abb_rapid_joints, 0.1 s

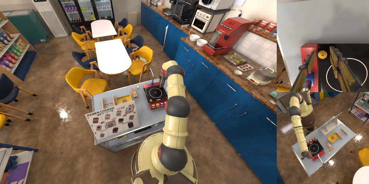R joints 28 55 22 51 0 52 -114, 715 -355 100, 0 0 -100, -100 6 0, 43. Torso joints 381. Base. Head -19 53. Camera 52 162 1015, 57 -19 -80, -33 -95 0
MoveAbsJ [27.5,54.9,22.0,50.5,0.1,52.2,-114.3], vmax, fine, tool0;
g_MoveTo 43.1;
Set_torso [381.1];
Set_base [0.0,0.0,0.0];
Set_head [-19.0,52.9];

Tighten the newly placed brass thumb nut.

MoveAbsJ [27.6,55.0,21.9,50.5,0.1,52.3,-143.7], vmax, fine, tool0;
g_MoveTo 15.2;
Set_base [0.0,-0.1,0.0];
